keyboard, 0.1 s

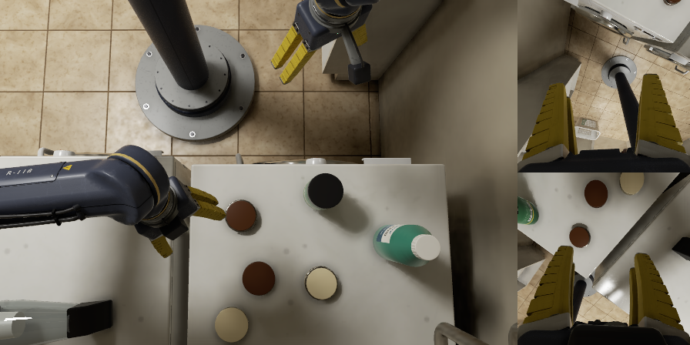R -129 750 -6, 18 95 -24, -82 2 -57, 92. L 99 648 286, 0 100 0, -88 0 -47, 110. Camera 934, 0 99 13, 100 0 0

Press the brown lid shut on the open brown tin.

R> d14 f11 s12 k2 q1 l1 x1
